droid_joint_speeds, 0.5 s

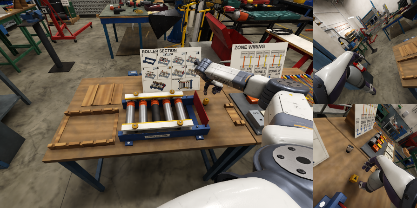R joints 61 64 -71 72 46 -92 111, 524 -611 112, -1 0 -100, -20 -98 0, 40, tips 14 20 124, 23 75 125, 6 75 125, -10 40 66, -21 39 60. L joints 114 98 -74 130 79 -70 34, 441 396 484, 42 0 -91, -91 0 -42, 96, tips 15 12 123, 21 -106 124, 4 -106 125, -13 -107 122, -28 -104 102. Torso joints 797. Base. Camera 122 -36 659, 61 -31 -72, -45 -89 0

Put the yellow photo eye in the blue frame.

[-0.10, -0.09, -0.01, -0.14, -0.03, 0.13, 0.03, 0.58, 0.000, 0.000, 0.000, 0.000, 0.000, 0.000, 0.000, 0.000, 0.000, 0.000, 0.000, 0.000, 0.000, 0.000, 0.000, 0.00, 0.00, 0.00, 0.00, 0.00, 0.00, 0.00, 0.00, 0.000, 0.000, 0.000, 0.000, 0.000, 0.000, 0.000, 0.000, 0.000, 0.000, 0.000, 0.000, 0.000, 0.000, 0.000, 0.000, 0.000, 0.000, 0.000]
